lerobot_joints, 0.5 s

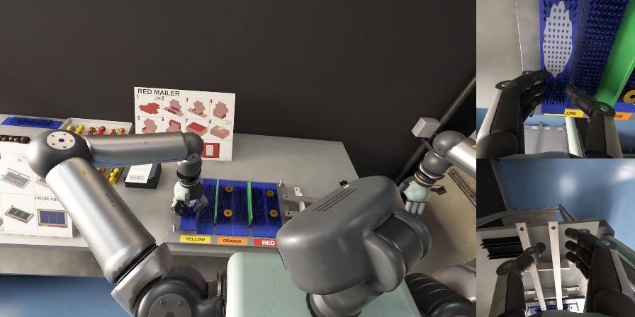R joints 140 63 -140 96 -85 21 -66, 477 -479 97, -3 1 -100, -100 -1 3, 31, tips 0 -25 145, 23 24 147, 0 23 147, -23 24 147. L joints 125 49 -127 122 -70 12 -112, 462 266 42, 3 1 -100, 1 -100 0, 29, tips 0 24 143, 23 -22 146, 0 -23 146, -23 -22 146. Torso joints 669. Base. Camera -81 181 806, 73 -8 -68, 0 -99 11
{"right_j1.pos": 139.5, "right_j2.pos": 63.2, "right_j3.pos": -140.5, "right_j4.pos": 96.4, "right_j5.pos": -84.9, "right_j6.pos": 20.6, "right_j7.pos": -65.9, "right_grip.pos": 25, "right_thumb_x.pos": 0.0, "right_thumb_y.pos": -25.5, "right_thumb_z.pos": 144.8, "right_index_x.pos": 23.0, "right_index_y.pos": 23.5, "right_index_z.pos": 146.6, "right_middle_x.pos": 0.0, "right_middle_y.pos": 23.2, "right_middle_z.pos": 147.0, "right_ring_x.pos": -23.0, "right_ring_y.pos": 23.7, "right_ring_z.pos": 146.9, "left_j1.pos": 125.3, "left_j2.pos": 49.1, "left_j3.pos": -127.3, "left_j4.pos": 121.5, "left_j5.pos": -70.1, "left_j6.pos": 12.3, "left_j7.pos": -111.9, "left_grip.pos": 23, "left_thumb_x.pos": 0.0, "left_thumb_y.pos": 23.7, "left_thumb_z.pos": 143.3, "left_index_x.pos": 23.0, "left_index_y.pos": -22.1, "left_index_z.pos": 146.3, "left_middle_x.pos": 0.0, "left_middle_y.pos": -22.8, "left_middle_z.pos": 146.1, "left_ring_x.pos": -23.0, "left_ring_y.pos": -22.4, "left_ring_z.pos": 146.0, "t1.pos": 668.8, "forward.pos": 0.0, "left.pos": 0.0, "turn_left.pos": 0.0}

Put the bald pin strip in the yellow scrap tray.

{"right_j1.pos": 139.4, "right_j2.pos": 63.2, "right_j3.pos": -140.5, "right_j4.pos": 96.4, "right_j5.pos": -84.9, "right_j6.pos": 20.5, "right_j7.pos": -65.9, "right_grip.pos": 25, "right_thumb_x.pos": 0.0, "right_thumb_y.pos": -25.8, "right_thumb_z.pos": 144.8, "right_index_x.pos": 23.0, "right_index_y.pos": 23.5, "right_index_z.pos": 146.5, "right_middle_x.pos": 0.0, "right_middle_y.pos": 23.4, "right_middle_z.pos": 146.9, "right_ring_x.pos": -23.0, "right_ring_y.pos": 23.8, "right_ring_z.pos": 146.8, "left_j1.pos": 126.7, "left_j2.pos": 49.3, "left_j3.pos": -126.5, "left_j4.pos": 121.7, "left_j5.pos": -71.2, "left_j6.pos": 13.8, "left_j7.pos": -111.9, "left_grip.pos": 14, "left_thumb_x.pos": 0.0, "left_thumb_y.pos": 0.6, "left_thumb_z.pos": 133.8, "left_index_x.pos": 23.0, "left_index_y.pos": -10.0, "left_index_z.pos": 142.3, "left_middle_x.pos": 0.0, "left_middle_y.pos": -9.3, "left_middle_z.pos": 141.6, "left_ring_x.pos": -23.0, "left_ring_y.pos": -8.5, "left_ring_z.pos": 141.6, "t1.pos": 669.0, "forward.pos": -0.1, "left.pos": 0.0, "turn_left.pos": 0.0}
